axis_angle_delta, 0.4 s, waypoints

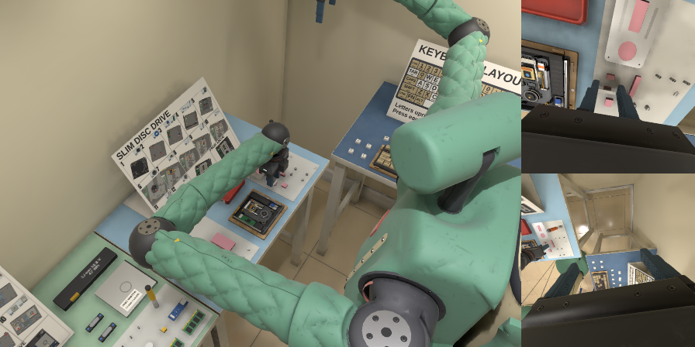R 543 -718 1225, 0 0 -100, 0 -100 0, 110. L 525 -299 828, 0 0 -100, -12 -99 0, 32. Camera 174 535 1978, 27 -57 -78, -90 -44 0

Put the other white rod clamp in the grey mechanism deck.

right position: 0.0 0.0 0.0
left position: 0.1 1.6 1.3; gripper: 2.7
